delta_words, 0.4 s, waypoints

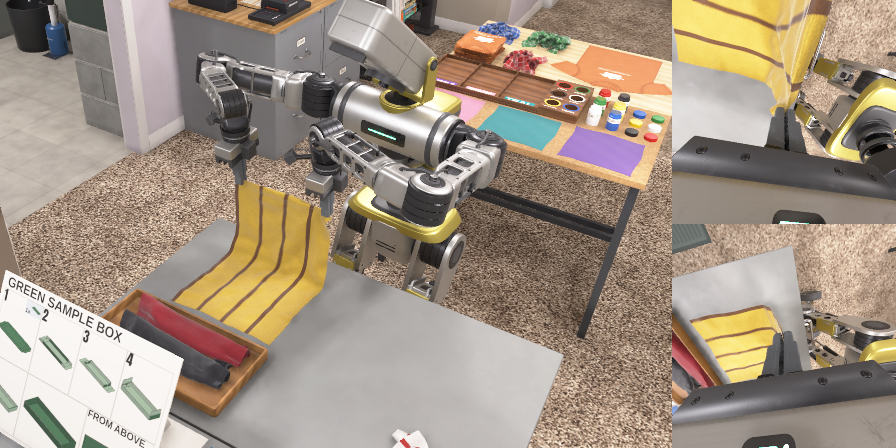R -187 919 1416, 5 100 8, 49 -9 87, 2. L 24 919 1295, 4 100 8, 48 -9 87, 2. Base. Camera 1952, 3 59 80, 100 -5 0

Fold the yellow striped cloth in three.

R right 16 down 39 away 29 tipaway 8 tipright 5 open 1 L right 17 down 38 away 28 tipaway 8 tipright 5 open 1 B500500500
